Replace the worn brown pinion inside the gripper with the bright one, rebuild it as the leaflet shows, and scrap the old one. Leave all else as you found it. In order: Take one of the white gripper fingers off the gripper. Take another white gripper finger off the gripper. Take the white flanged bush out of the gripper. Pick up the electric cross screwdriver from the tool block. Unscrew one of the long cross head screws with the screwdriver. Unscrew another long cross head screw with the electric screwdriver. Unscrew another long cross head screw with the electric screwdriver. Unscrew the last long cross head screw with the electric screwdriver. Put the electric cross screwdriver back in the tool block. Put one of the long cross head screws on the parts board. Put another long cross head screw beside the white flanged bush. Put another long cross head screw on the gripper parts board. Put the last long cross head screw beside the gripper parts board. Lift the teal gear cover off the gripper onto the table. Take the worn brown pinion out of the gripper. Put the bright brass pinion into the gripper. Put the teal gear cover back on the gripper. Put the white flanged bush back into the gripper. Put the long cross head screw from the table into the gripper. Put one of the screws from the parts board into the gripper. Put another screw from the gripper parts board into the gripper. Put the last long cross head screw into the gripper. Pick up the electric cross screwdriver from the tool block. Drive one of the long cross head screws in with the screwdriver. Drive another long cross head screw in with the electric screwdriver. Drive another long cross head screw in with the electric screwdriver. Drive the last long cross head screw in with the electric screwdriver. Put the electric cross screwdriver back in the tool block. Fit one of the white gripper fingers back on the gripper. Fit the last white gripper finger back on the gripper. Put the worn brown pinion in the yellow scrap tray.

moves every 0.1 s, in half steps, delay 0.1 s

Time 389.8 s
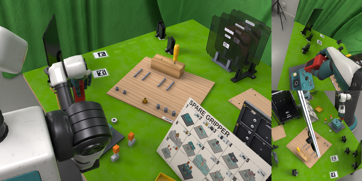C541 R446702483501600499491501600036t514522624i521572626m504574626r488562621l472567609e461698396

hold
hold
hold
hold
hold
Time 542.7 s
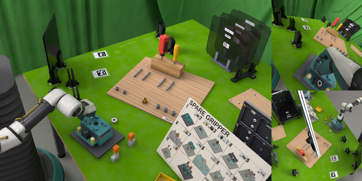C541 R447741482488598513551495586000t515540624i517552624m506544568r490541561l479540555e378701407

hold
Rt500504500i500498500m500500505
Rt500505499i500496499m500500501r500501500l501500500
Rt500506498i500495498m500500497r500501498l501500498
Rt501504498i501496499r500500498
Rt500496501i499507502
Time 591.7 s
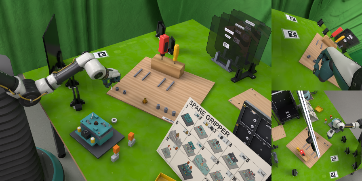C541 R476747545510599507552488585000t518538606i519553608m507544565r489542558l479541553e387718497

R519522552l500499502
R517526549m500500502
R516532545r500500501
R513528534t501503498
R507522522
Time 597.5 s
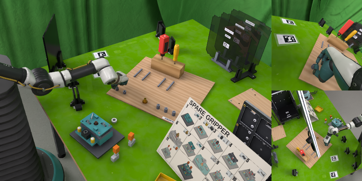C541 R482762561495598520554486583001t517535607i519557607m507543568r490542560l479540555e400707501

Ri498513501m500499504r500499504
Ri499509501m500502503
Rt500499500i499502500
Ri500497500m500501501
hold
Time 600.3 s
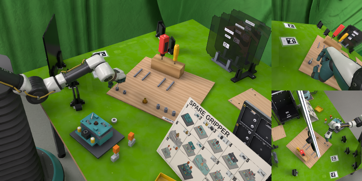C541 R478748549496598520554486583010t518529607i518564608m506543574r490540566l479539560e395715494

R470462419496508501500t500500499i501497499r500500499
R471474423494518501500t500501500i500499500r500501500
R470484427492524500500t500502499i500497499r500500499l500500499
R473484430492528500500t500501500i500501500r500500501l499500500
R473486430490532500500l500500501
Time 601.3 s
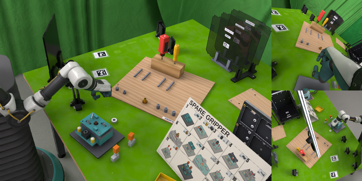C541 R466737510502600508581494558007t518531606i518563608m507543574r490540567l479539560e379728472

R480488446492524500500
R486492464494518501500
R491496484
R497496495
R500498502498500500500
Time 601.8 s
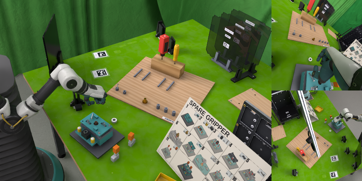C541 R461735497503600502591496542007t518531606i518563608m507543574r490540566l479539560e374730466

hold
hold
R498496501
hold
R498498501e496492493
Re490482491
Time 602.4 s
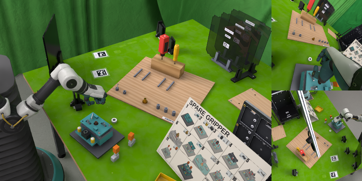C541 R461735497503600501591497542007t518531606i518563608m507543574r490540566l479539560e374730467

Re485474492
Re481468492
Re479464491
Re479462491
Re481464492
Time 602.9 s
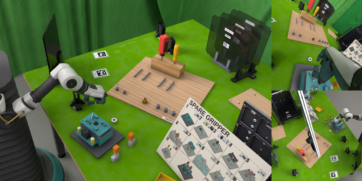C541 R461735497503600501591497542007t518531606i518563608m507543574r490540566l479539560e371723466

Re485468492
R498498501e489474493
Re493482494
hold
hold
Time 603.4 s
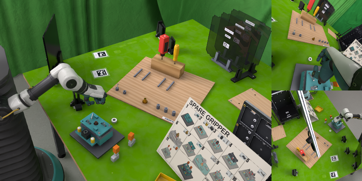C541 R461735497503600501591497542007t518531606i518563608m507543574r490540566l479539560e367716465

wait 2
R500494502
hold
R498496500
R499496496500502500500 B500500503
R498496489 B500500506
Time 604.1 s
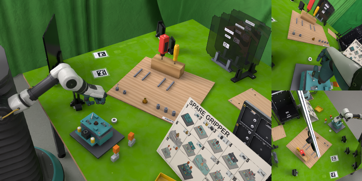C541 R461735497503600501591497542007t518531606i518563608m507543574r490540566l479539560e367715465

R498496483500504500500 B500500509
R497498479500506500500 B500500512
R497498472500506500500 B500500515
R495496470500506500500 B500500517
R495496465500508500500 B500500519
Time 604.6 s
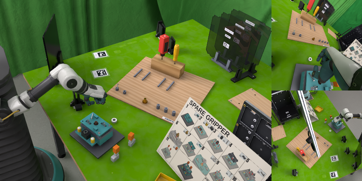C541 R461735497503600501591497542007t518531606i518563608m507543574r490540566l479539560e368715461

R494496463500508500500 B500500521
R495496461500508500500 B500500521
R496498459500510500500 B500500522
R495498458498510499500 B500500523
R495498460498510499500 B500500522
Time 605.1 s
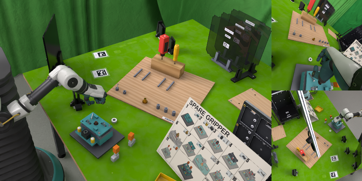C541 R461735498503600501591497542007t518531606i518563608m507543574r490540566l479539560e372714452

R495496462500508500500 B500500521
R497496464500508500500 B500500520
R497498466500508500500 B500500518
R497498472500506500500 B500500516
R497496477500504500500 B500500513
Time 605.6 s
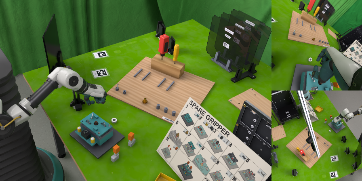C541 R461735498503600501591497542007t518531606i518563608m507543574r490540566l479539560e376710442

R497496483500504500500 B500500510
R499496488 B500500507
R498498495 B500500504
hold
hold
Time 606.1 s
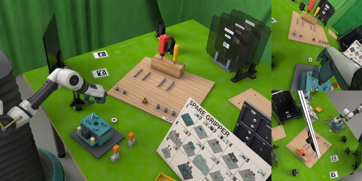C541 R461735498503600501590497543007t518531606i518563608m507543574r490540566l479539560e379707436

hold
R498498499498508499500
R497500496498516499500
R494500495496524500500
R493500492494528499500
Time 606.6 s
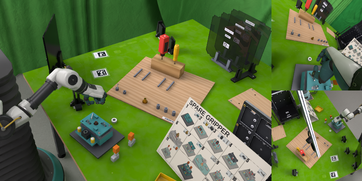C541 R461735497504600500593497536007t518531606i518563608m507543574r490540566l479539560e377708438

R493500492494530499500
R494502490492532498500
R494500490491532500500
R494500490493532501500
R494500490494532499500
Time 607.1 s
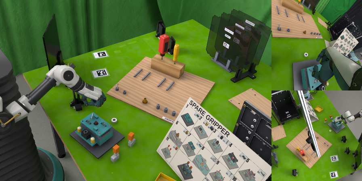C541 R459736494503600493599498510007t518531606i518563608m507543574r490540566l479539560e372713450

R494502490492532498500
R492504489492532498500
R490506488493532501500
R488514483493532501500
R486524478493532501500
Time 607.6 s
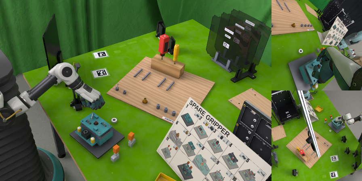C541 R458738491501599487598497481007t518531606i518563608m507543574r490540566l479539560e369716460

R486528475492532503500
R487526476492532503500
R490520479493526501500
R494512486495518502500
R496506494
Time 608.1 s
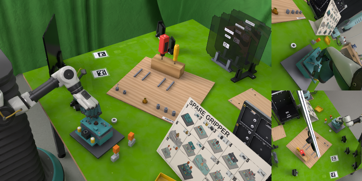C541 R455744484495598482590497457007t518531606i518563608m507543574r490540566l479539560e367717464

hold
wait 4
R500496504
hold
hold
hold
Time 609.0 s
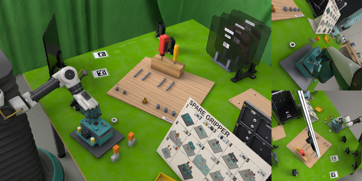C541 R455745484494598481589497455007t518531606i518563608m507543574r490540566l479539560e368717464

R499500502
R499502502
R499504502
R500504500
R500502500
R499502502
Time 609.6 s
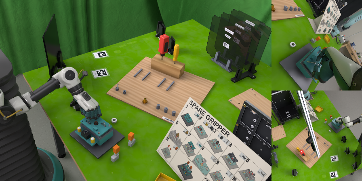C541 R455746484494598481589497455007t518531606i518563608m507543574r490540566l479539560e368717464

R499502502
R499504502
R499504502
hold
R496500503
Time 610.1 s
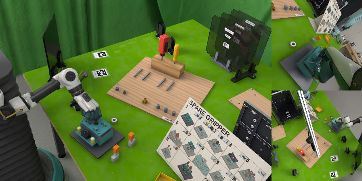C541 R455747484494598481589497455007t518531606i518563608m507543574r490540566l479539560e368717464

R494498504
R492498503
R492498503
R492498503
R492498503
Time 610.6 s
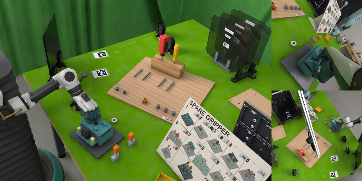C541 R454748484494598481589497455007t518531606i518563608m507543574r490540566l479539560e366717465

hold
R496500500
R497504501
R497506501
hold
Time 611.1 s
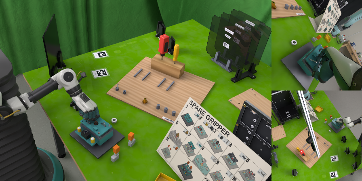C541 R453748484494598481589497455007t518531606i518563608m507543574r490540566l479539560e365717465

R499496502
hold
Ri499500500
R499498502
hold
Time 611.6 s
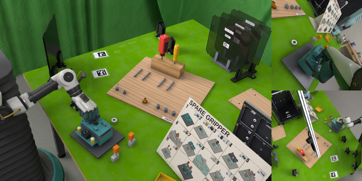C541 R453749484494598481589497455007t518531606i518563608m507543574r490540566l479539560e365717465

hold
Rt500505500i501495500
hold
R496498503i501495500
Ri500495500
Ri500495500
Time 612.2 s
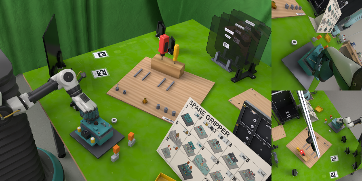C541 R452749485494598481589497455000t518536606i519558608m507543574r490540566l479539560e365717465

Rt500498500i499500500
Rt500500499i500499499l500500499
Rt501503498i501497498m500500497r500500497l500500497
Rl501500497
R499500502t501504498i501495498m500500497r500500497
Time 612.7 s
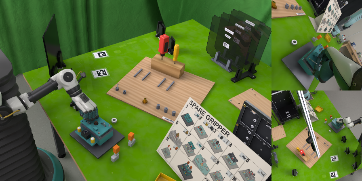C541 R452749485494598481589497455000t518536605i519555607m507543572r490540564l479539558e365717465

Rm500500497r500500497l501501497
Rt500503499m500500497
Rm500500497r500500497l500500498
Rt500503499m500500497r500500497l500500498
Rm500500497l500500498
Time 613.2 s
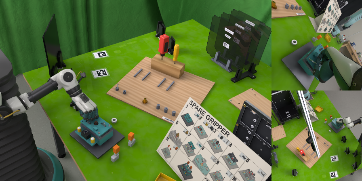C541 R452749485494598481589497455000t518536605i519554607m507544568r490540560l479540554e365717465

hold
Rm500500497r500501498l500501498
hold
hold
Rm500501499r499501499l500501499
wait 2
Rm500501500r500502499
